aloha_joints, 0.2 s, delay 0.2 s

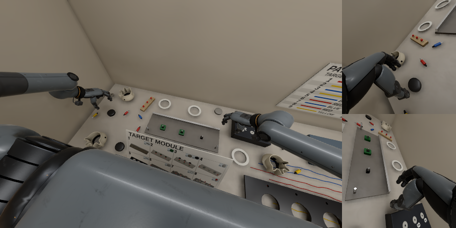R joints 33 81 -63 123 66 -30 2, 483 -208 120, 0 0 -100, 62 79 0, 52, tips 17 12 124, 27 81 125, 6 81 125, -13 40 67. L joints 3 105 -42 94 148 -23 -61, 422 563 117, -1 0 -100, -95 32 1, 73, tips 17 -2 124, 28 -91 125, 6 -91 125, -13 -40 66. Torso joints 750. Base. Head 17 57. Camera 117 21 691, 52 16 -84, 29 -96 0
[0.044, 1.833, -0.725, 1.637, 2.581, -0.401, -1.057, 0.76, 0.017, -0.002, 0.124, 0.028, -0.091, 0.125, 0.006, -0.091, 0.125, -0.013, -0.040, 0.066, 0.578, 1.422, -1.101, 2.150, 1.161, -0.521, 0.030, 0.54, 0.017, 0.012, 0.124, 0.027, 0.081, 0.125, 0.006, 0.081, 0.125, -0.013, 0.040, 0.067, 0.750, 0.000, 0.000, 0.000, 0.299, 1.000]

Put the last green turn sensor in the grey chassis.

[0.044, 1.832, -0.725, 1.637, 2.581, -0.401, -1.057, 0.75, 0.017, -0.003, 0.124, 0.028, -0.091, 0.125, 0.006, -0.091, 0.125, -0.013, -0.041, 0.066, 0.486, 1.500, -1.035, 2.088, 1.059, -0.462, 0.256, 0.54, 0.016, 0.012, 0.124, 0.027, 0.081, 0.125, 0.006, 0.080, 0.125, -0.013, 0.040, 0.066, 0.750, 0.000, 0.000, 0.000, 0.299, 1.000]
